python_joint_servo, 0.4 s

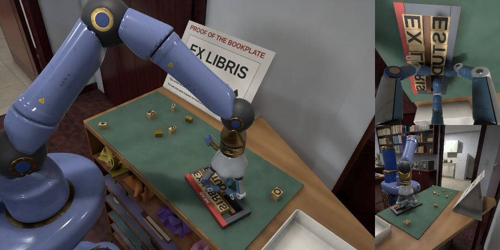R joints 5 38 -38 100 26 51 -17, 457 -264 36, -1 -3 -100, 80 -60 1, 22, tips 0 -23 133, 18 12 133, -12 6 129. Torso joints 452. Base. Camera 55 -555 642, 51 59 -62, 77 -64 4
arm.servo_j([0.088, 0.661, -0.656, 1.744, 0.462, 0.892, -0.295])
arm.gripper.move(0.022)
arm.move_thumb(0.000, -0.023, 0.133)
arm.move_index(0.018, 0.012, 0.133)
arm.move_middle(-0.012, 0.006, 0.129)
torso.move(0.452)
base.move(0.000, 0.000, 0.000)

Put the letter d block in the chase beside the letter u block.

arm.servo_j([0.075, 0.632, -0.668, 1.735, 0.437, 0.924, -0.287])
arm.gripper.move(0.030)
arm.move_thumb(0.000, -0.028, 0.132)
arm.move_index(0.022, 0.014, 0.133)
arm.move_middle(-0.018, 0.010, 0.130)
